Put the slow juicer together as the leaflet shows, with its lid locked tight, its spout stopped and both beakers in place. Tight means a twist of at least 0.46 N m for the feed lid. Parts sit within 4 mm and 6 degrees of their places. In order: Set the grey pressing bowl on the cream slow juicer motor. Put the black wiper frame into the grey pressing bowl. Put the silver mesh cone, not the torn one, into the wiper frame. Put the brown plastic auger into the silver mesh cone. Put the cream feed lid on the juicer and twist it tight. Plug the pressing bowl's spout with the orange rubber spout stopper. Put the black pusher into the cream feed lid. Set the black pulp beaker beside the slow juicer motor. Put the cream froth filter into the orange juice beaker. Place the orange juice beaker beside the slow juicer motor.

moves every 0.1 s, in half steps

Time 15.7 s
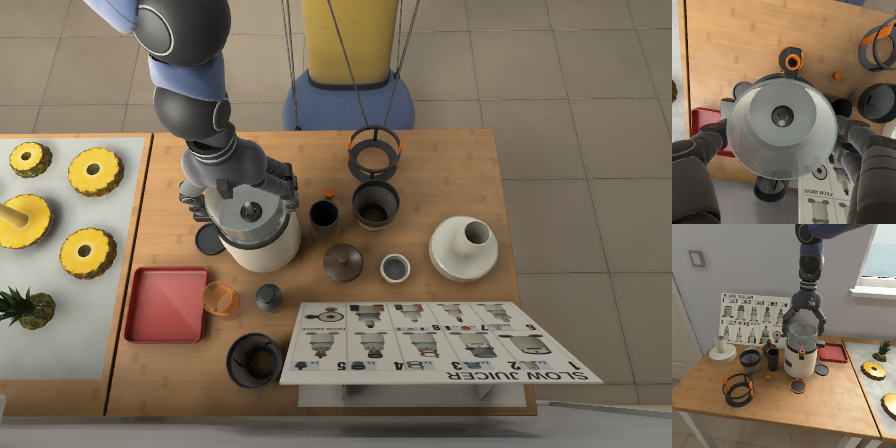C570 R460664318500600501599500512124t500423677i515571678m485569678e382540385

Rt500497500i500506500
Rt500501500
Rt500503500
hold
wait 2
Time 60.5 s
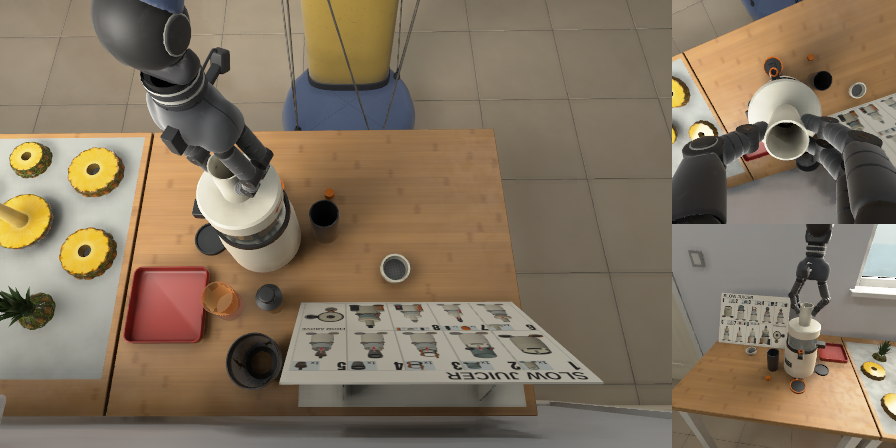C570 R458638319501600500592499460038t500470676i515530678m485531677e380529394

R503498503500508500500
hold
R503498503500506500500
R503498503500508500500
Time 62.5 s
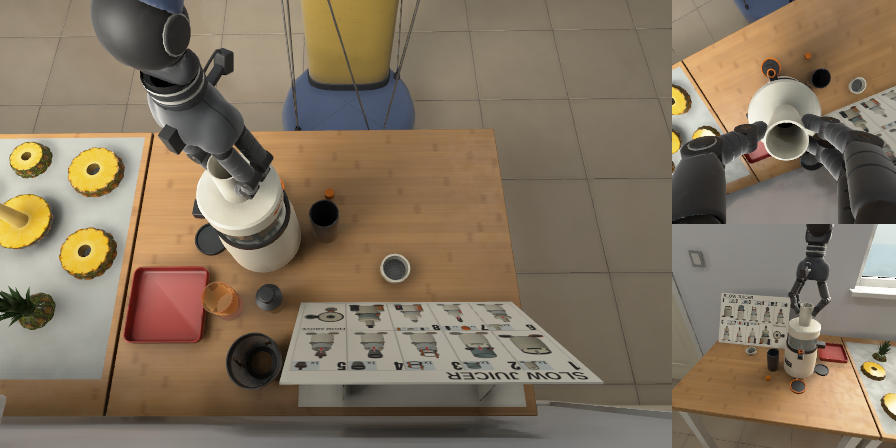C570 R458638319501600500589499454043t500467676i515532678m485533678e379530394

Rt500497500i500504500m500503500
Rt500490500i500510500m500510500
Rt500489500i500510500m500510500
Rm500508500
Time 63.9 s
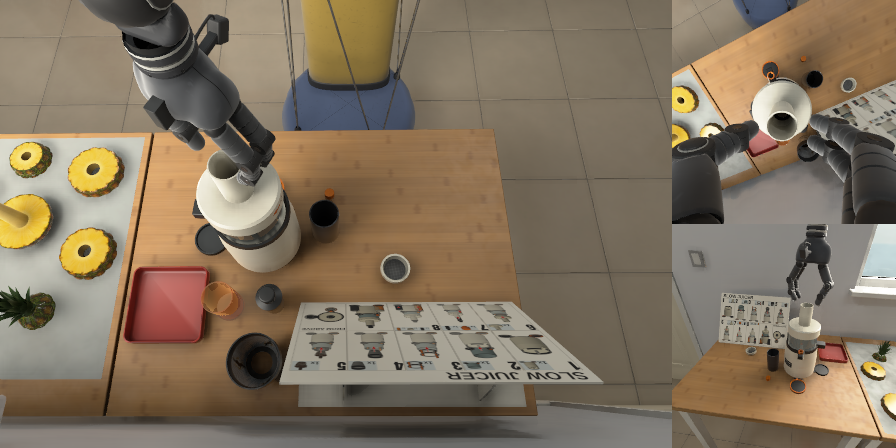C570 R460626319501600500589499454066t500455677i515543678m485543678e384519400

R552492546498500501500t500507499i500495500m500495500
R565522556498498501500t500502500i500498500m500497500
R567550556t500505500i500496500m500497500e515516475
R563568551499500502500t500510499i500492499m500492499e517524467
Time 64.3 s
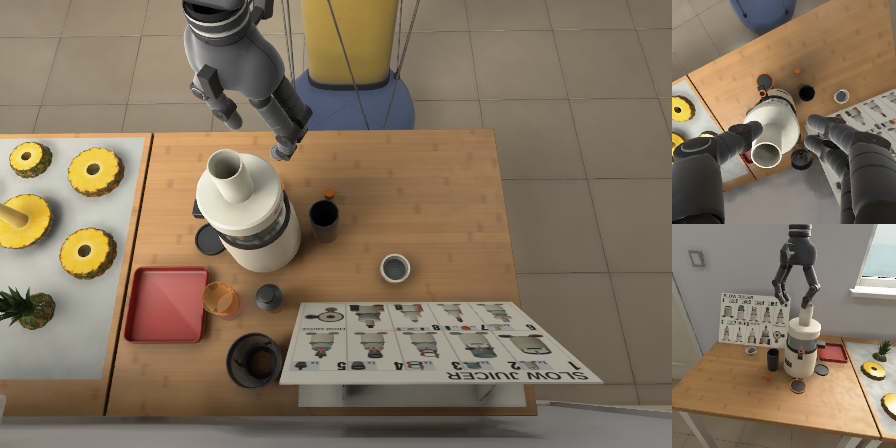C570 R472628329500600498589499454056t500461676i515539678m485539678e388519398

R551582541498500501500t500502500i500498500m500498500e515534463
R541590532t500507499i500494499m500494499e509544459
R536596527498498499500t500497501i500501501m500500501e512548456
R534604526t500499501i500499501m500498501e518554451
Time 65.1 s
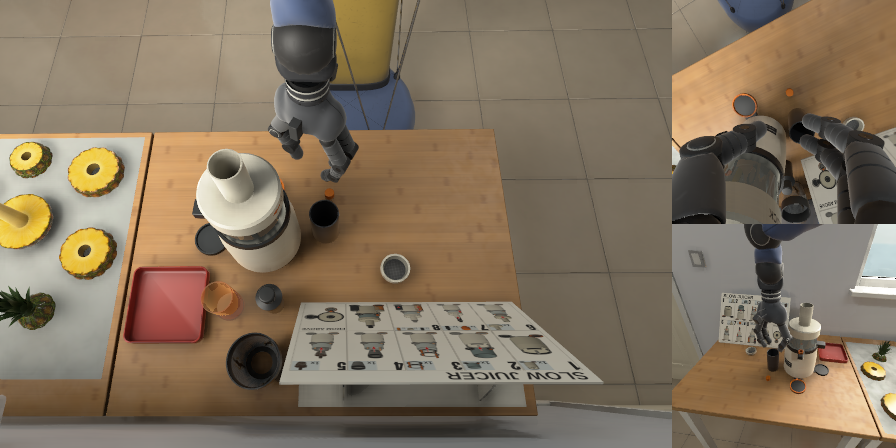C570 R488670340497600496589500455044t500466676i515532678m485533678e398537379

R521604520t500506499i500495499m500495499e523566456
R519604520498500499500t500500501i500499500m500498500e524568457
R517594515498500501500t500504500i500497500m500498500e523564461
R511578511t500498501i500501501m500501501e517556469
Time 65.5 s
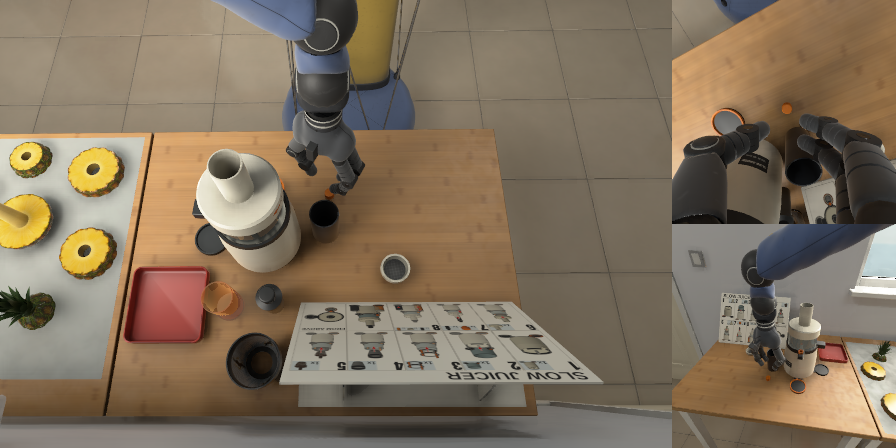C570 R491692343497600495589500455037t500470677i515529678m485529678e404550370

R506552508e510540480
R505532505i500501500
R503514503t500499500
hold
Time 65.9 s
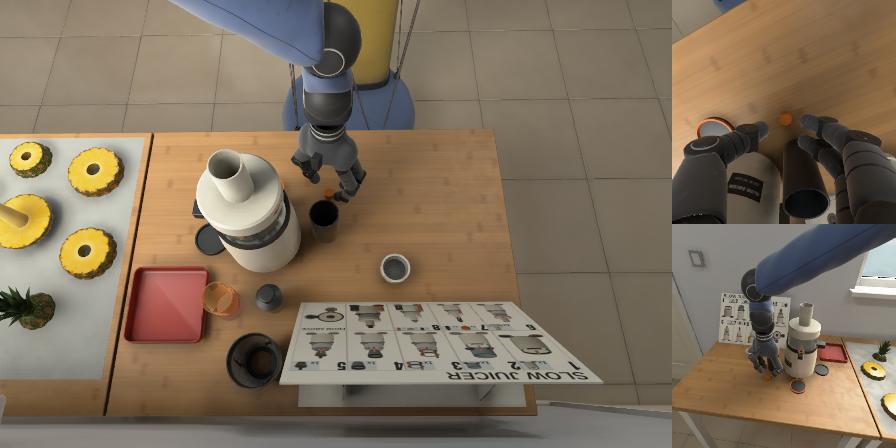C570 R492701344497600494589500455039t500469677i515530678m485530678e406556367

hold
hold
R500508500
R498522499
R498538499
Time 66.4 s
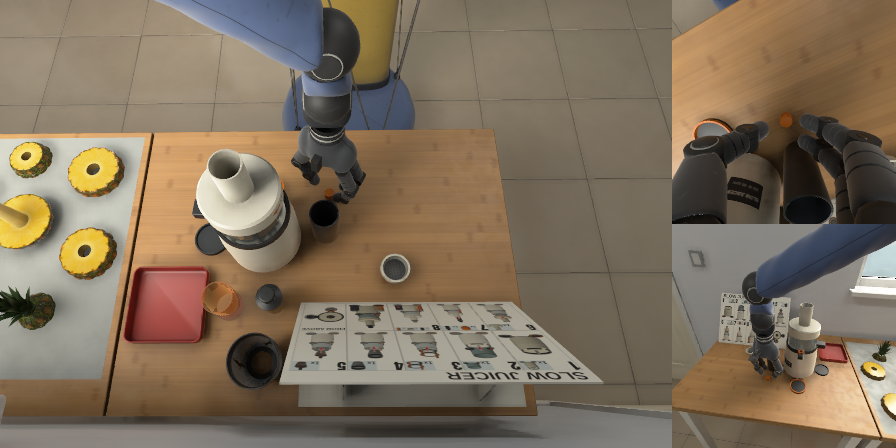C570 R492703344497600494590500455039t500469677i515530678m485530678e406558366

R501542498
R502538501e505528489
R502524501
R501510502
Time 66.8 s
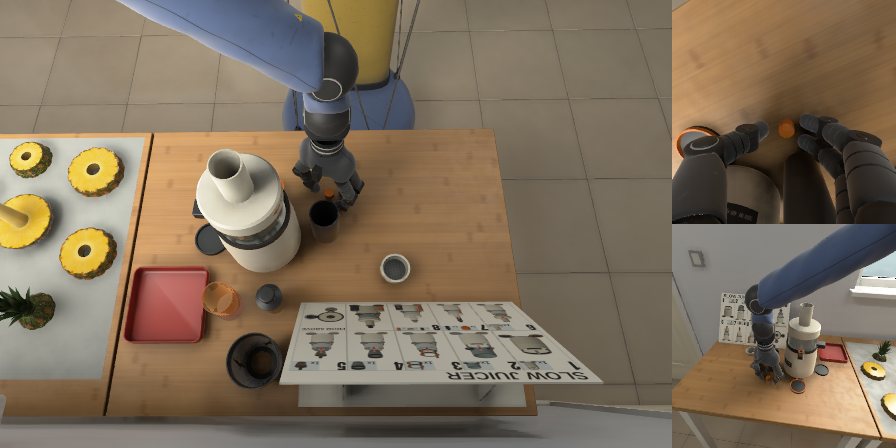C570 R492711344497600494589500455039t500469677i515530678m485530678e407563364

hold
hold
hold
Rt500505500i500497501m500495500
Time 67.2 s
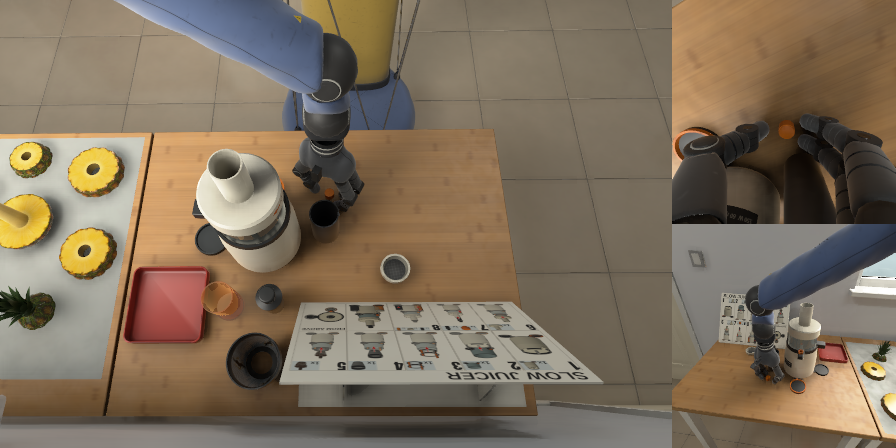C570 R492711344497600494589500455039t500469677i515530678m485530678e407563364

R503498505i500496501m500494500
Rt500506500
R501500502t500506500i500495500m500494500
Rt500505500i500494500m500494500
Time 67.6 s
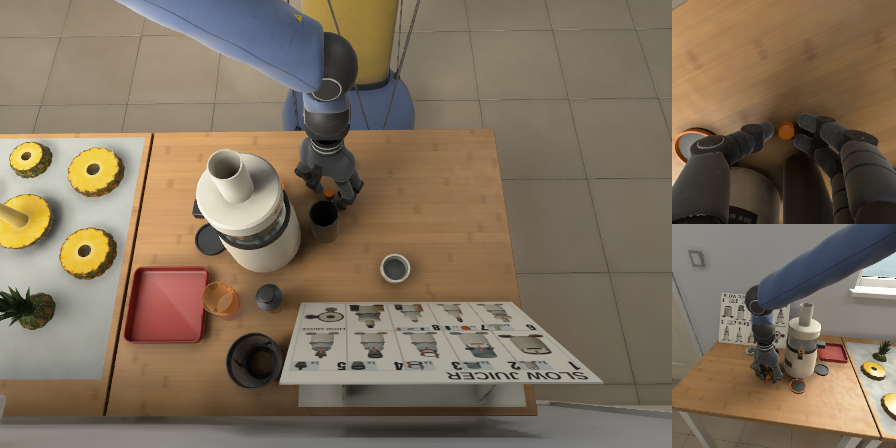C570 R492711344497600494589499455026t500476677i515527678m485523678e407563364

Rt500505500m500494500
Rt500505500i500494500m500494500
Rt500505500i500494500m500494500
Rt500505500i500494500m500494500
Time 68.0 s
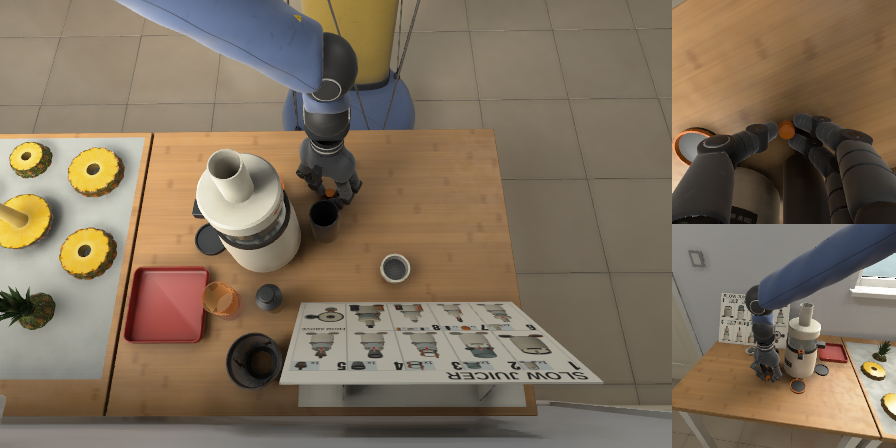C570 R492711344498600494589499455014t500482677i515521678m485516679e406563364

Rt500505500i500494500m500494500
Rt500505500i500494500m500494500
Rt500500499m500499499
Rt500506497i500496498m500495497
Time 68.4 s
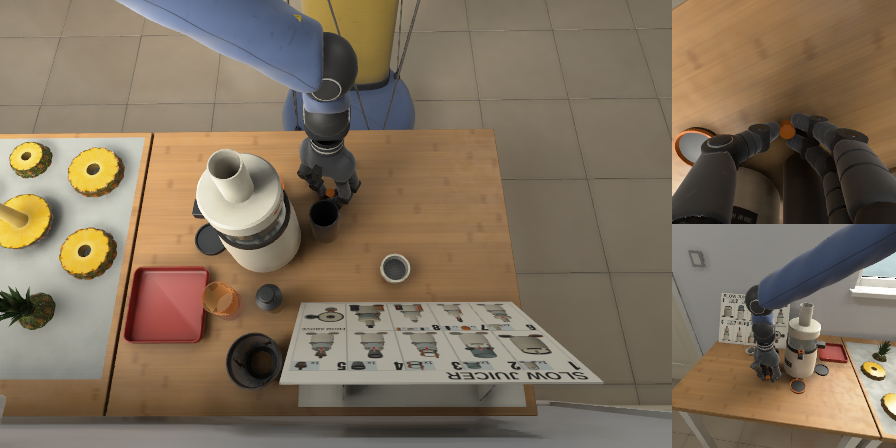C570 R492711344498600494589499455010t500483677i515518679m485514679e406563364

Rt500513494i500491496m500490495
Rt500519491i500487494m500486494
Rt500518492
Rt500516493i500486495m500490497
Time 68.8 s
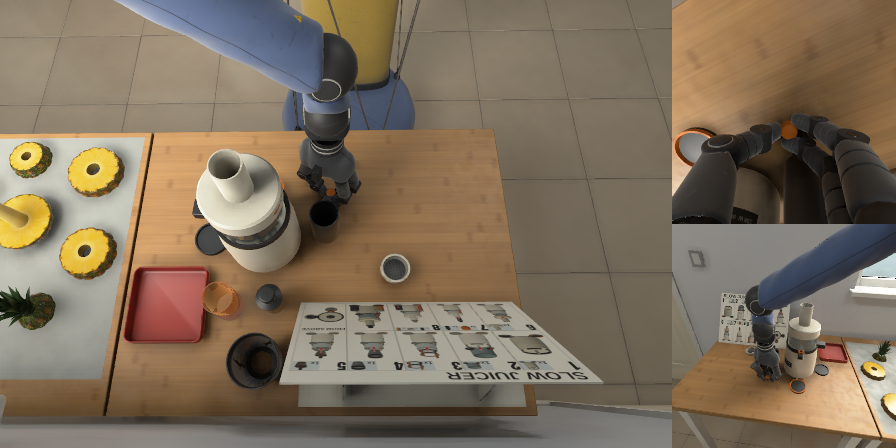C570 R492711344497600494589500455003t500487675i515519678m485506675e407563364

Ri500484494m500495498
R501494502i500485495m500498500
R503478503
R500454506500494500500t500511495m500502501
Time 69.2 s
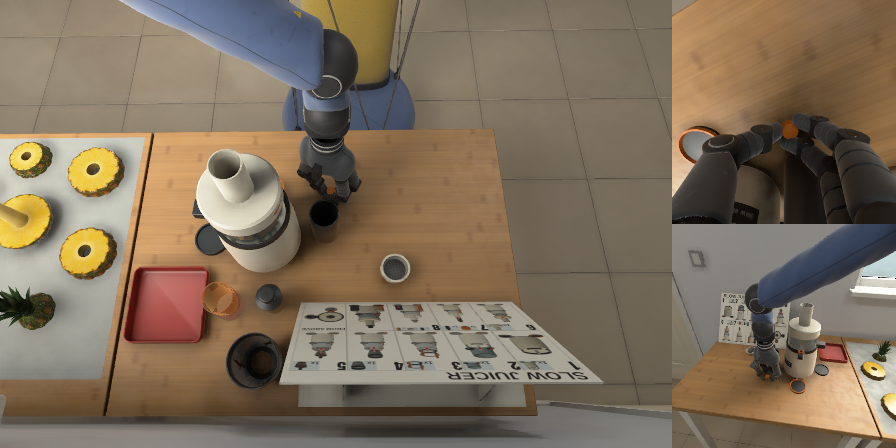C570 R492709344497600494590500456002t500488675i515520678m485505676e406562364

R490424514500480500500t500509496i500486495m500503501e474446528
R477404523500468500500i500485494m500502501e457428542
R469396529500464500500t500510496e449424550
R466398532500462500500t500512495i500483493m500500501e443430555
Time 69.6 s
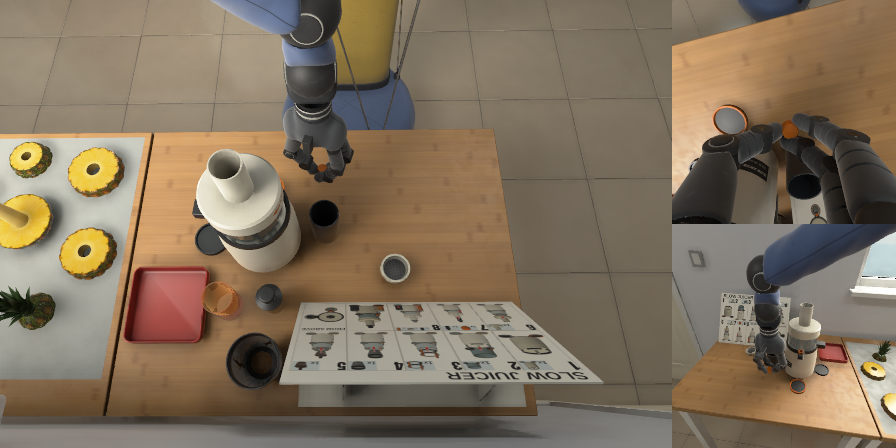C570 R487689349499600493597499477002t500488675i515520678m485506676e399548372

R461400535499462502500t500514494i500481493m500499500e440434560
R453404535501462502500t500514493i500481492e432440566
R442408528502462501500i500482493e424448572
R433416517502462501500i500483493e416460576
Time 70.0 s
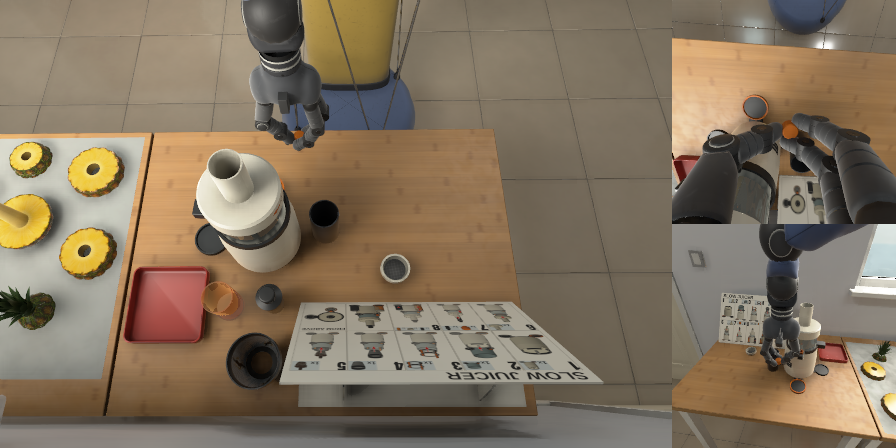C570 R476670355501600492600499504002t500488675i515520678m485505676e385535387

R425430502502462501500e417474572
R425450487501464502500
R436474470501470502500
R455498460501478502500e456536508
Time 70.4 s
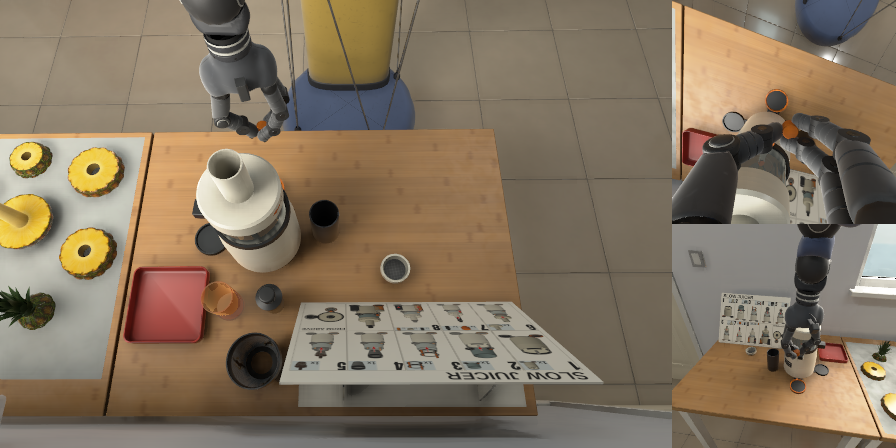C570 R462662351503600493596499528002t500488675i515520678m485506676e370532400

R477510462i500481493e470550488
R492512477
R503504490
R504498501
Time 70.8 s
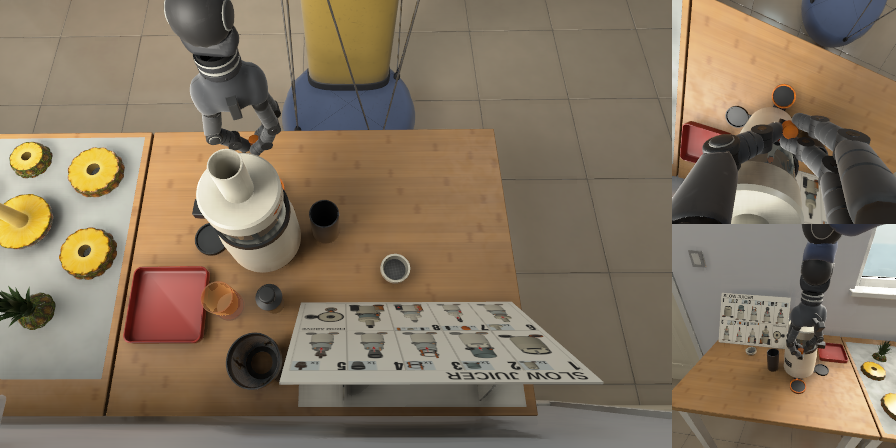C570 R459664346502600494595500530002t500488675i515520678m485506676e367538398

hold
R501498502498500499500i500482492m500501500
hold
hold
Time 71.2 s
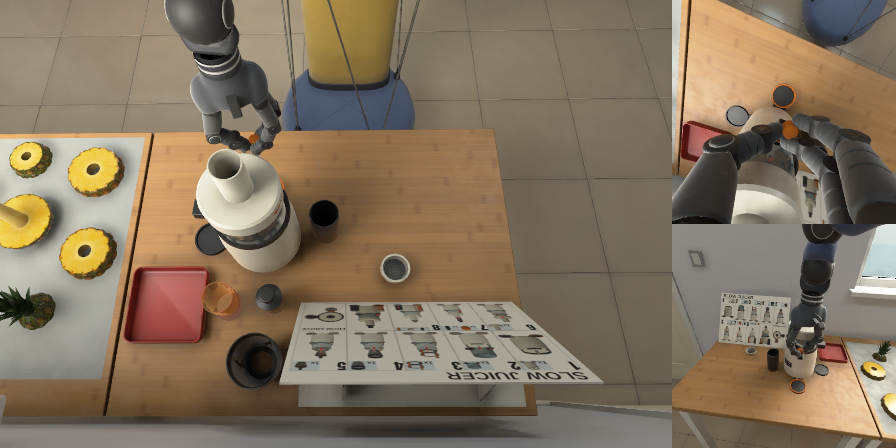C570 R459664347503600493595500530002t500488675i515520678m485506676e367538398

hold
hold
R503498503
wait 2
R501498490505500497500
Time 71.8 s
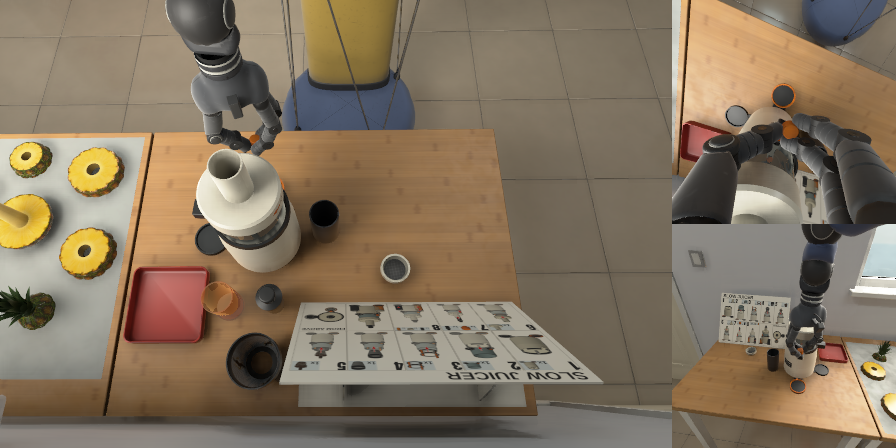C570 R460664347503600493595499530002t500489675i515520678m485506676e367538398

R498500477508500494500
R497502472510500493500t500513494i500481492m500501501
R497502472511500491500
R496500476508500492500
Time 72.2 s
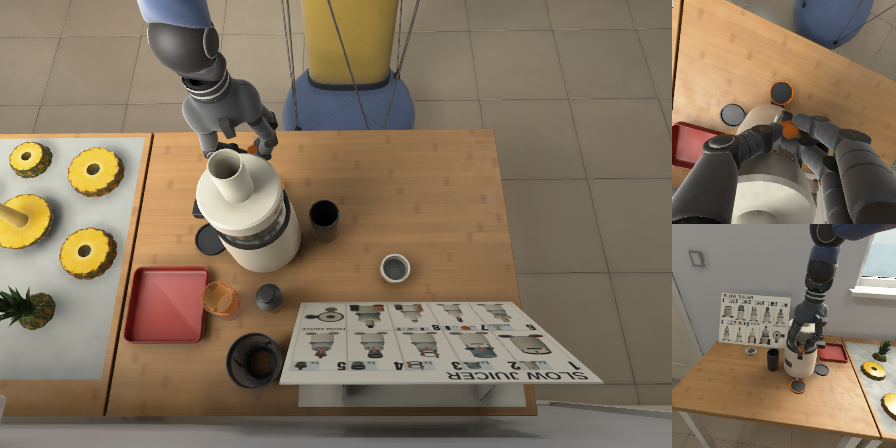C570 R459665341508600500595492530002t500489675i515520678m485506676e365542397

R495500480506500493500
R499498489
R501498496501500498500
hold
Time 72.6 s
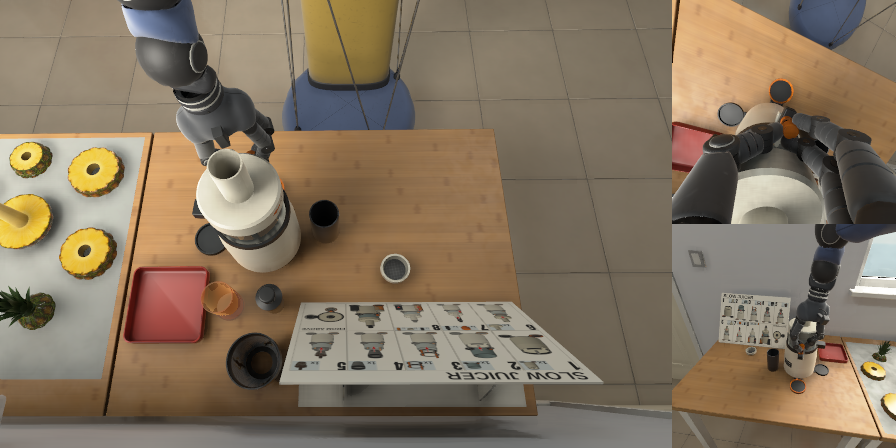C570 R458665339511599503595488530002t500489675i515520678m485506676e364544396

hold
R503500497500500500500
R503506497501500498500
R503510497501500496500t500510496i500480491m500500501
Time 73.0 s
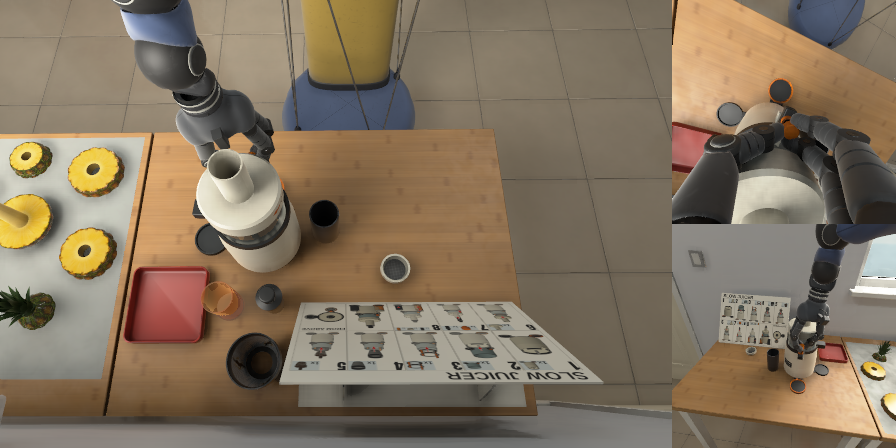C570 R458666339512599504595487530000t500491674i515518677m485507676e364544396

R503510497t500509496
R504512495501500498500t500510495i500479491
R504514495t500511495i500480492
R502516494i500481493e504508493
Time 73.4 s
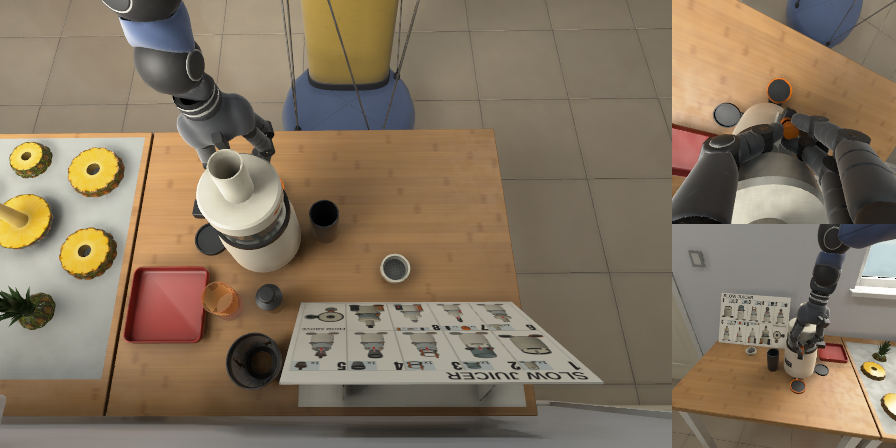C570 R458668339514599504594486530001t500489675i515519678m485507677e363547396

R502514494i500481492
R502498501t500513494i500485495m500491496
hold
hold
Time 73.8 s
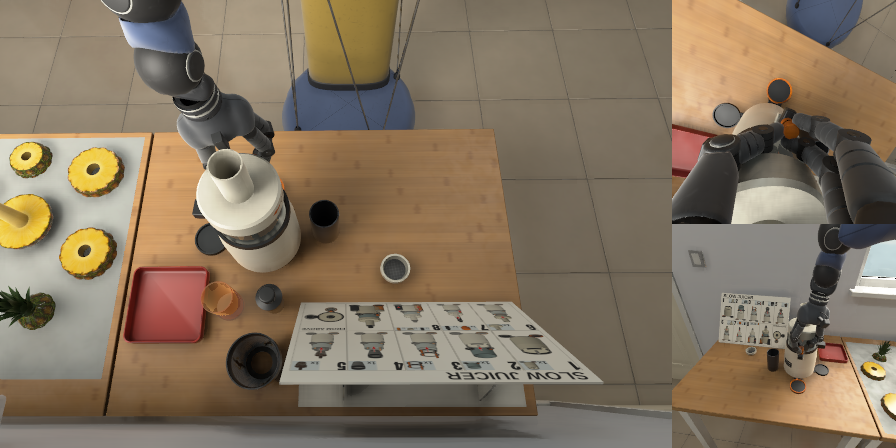C570 R458668339514599504594485530001t500490675i515520678m485507676e363546396

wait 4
R502500499
R502502499
hold
hold
R502504501
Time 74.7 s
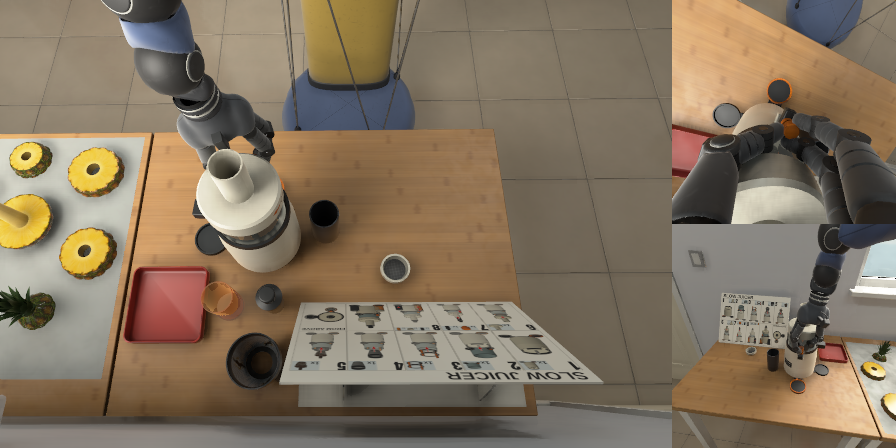C570 R458668339514599504594485530001t500490675i515520678m485506676e363546396

hold
R501506502i500483494m500493497
R501504502
hold
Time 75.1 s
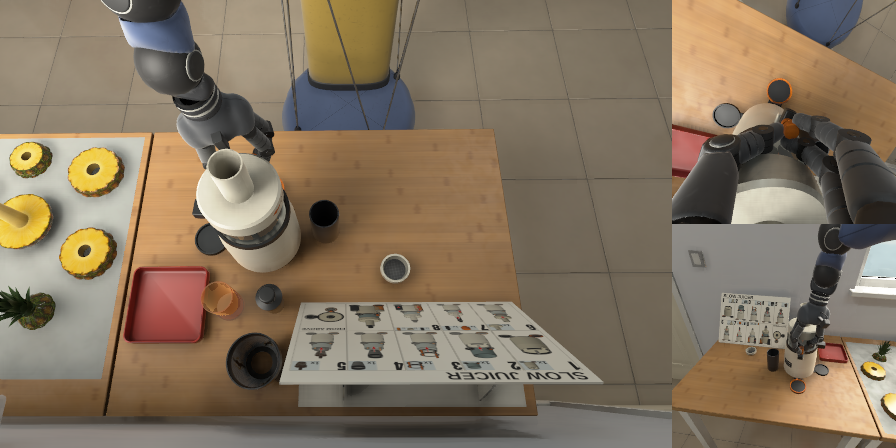C570 R458668339514599504594485530001t500490675i515520678m485506676e362546396

R503502503
R502500501
hold
R502498501
R501496502
